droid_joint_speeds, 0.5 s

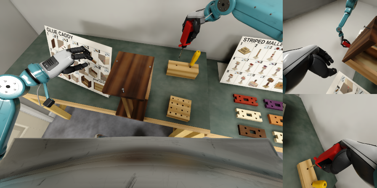R joints 81 39 -82 74 70 -53 18, 623 -227 1086, 0 0 -100, 94 34 0, 36, tips 16 21 124, 22 72 125, 5 72 125. L joints -9 36 8 126 90 -39 -61, 423 207 1125, 63 -42 -65, -32 62 -72, 21, tips 15 -29 124, 21 -64 126, 4 -65 125. Torso joints 441. Base. Head 0 62. Camera 96 0 1479, 47 0 -88, 0 -100 0

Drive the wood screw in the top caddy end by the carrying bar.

[0.24, 0.06, 0.13, 0.09, 0.27, -0.30, -0.27, 0.78, 0.000, 0.000, 0.000, 0.000, 0.000, 0.000, 0.000, 0.000, 0.000, 0.00, 0.00, 0.00, 0.00, 0.00, 0.00, 0.01, 0.78, 0.000, 0.000, 0.000, 0.000, 0.000, 0.000, 0.000, 0.000, 0.000, -0.003, 0.000, 0.000, 0.000, 0.00, 0.00]
